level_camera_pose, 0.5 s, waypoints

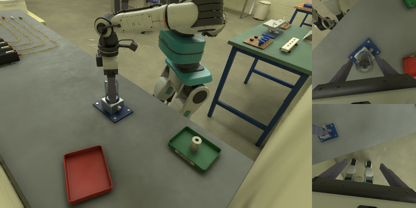R -135 314 946, 0 100 0, -36 0 93, 128. L -131 477 622, 0 100 0, 24 0 -97, 90. Base. Camera 1417, 6 64 76, 100 -10 0
R466578486500600500464500593128 L467619405500600500524500403090 B500500500

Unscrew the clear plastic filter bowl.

L468619405500600500521500402090
